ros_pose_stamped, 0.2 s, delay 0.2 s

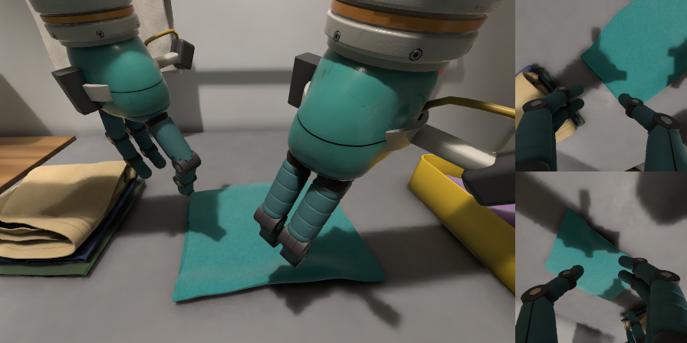R 339 -65 897, 19 4 -98, -66 74 -10, 49, tips 0 -33 145, 12 32 147, -12 32 147. L 419 97 897, 16 -5 -99, -62 -79 -6, 49, tips 0 34 146, 12 -32 147, -12 -32 147. Base. Head -3 35. Camera 196 -4 1052, 82 -4 -57, -5 -100 0
right_pose: {position: {x: 0.3385, y: -0.0646, z: 0.8975}, orientation: {x: -0.360, y: 0.928, z: -0.016, w: 0.098}}
right_gripper: {position: 0.0487}
right_thumb: {thumb_x: 0.0000, thumb_y: -0.0334, thumb_z: 0.1452}
right_index: {index_x: 0.0115, index_y: 0.0323, index_z: 0.1465}
right_middle: {middle_x: -0.0115, middle_y: 0.0324, middle_z: 0.1466}
left_pose: {position: {x: 0.4187, y: 0.0972, z: 0.8972}, orientation: {x: -0.941, y: 0.328, z: -0.082, w: 0.003}}
left_gripper: {position: 0.0487}
left_thumb: {thumb_x: 0.0000, thumb_y: 0.0335, thumb_z: 0.1456}
left_index: {index_x: 0.0115, index_y: -0.0323, index_z: 0.1467}
left_middle: {middle_x: -0.0115, middle_y: -0.0322, middle_z: 0.1465}
base: {forward: 0.0000, left: 0.0000, turn_left: 0.000}
head: {pan: -0.051, tilt: 0.611}

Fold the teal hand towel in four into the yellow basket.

right_pose: {position: {x: 0.3417, y: -0.0363, z: 0.8967}, orientation: {x: -0.249, y: 0.965, z: -0.006, w: 0.078}}
right_gripper: {position: 0.0492}
right_thumb: {thumb_x: 0.0000, thumb_y: -0.0335, thumb_z: 0.1452}
right_index: {index_x: 0.0115, index_y: 0.0327, index_z: 0.1465}
right_middle: {middle_x: -0.0115, middle_y: 0.0328, middle_z: 0.1466}
left_pose: {position: {x: 0.4434, y: 0.0959, z: 0.8962}, orientation: {x: -0.973, y: 0.224, z: -0.054, w: -0.002}}
left_gripper: {position: 0.0492}
left_thumb: {thumb_x: 0.0000, thumb_y: 0.0336, thumb_z: 0.1457}
left_index: {index_x: 0.0115, index_y: -0.0325, index_z: 0.1468}
left_middle: {middle_x: -0.0115, middle_y: -0.0323, middle_z: 0.1466}
base: {forward: -0.0002, left: 0.0000, turn_left: 0.000}
head: {pan: -0.051, tilt: 0.610}
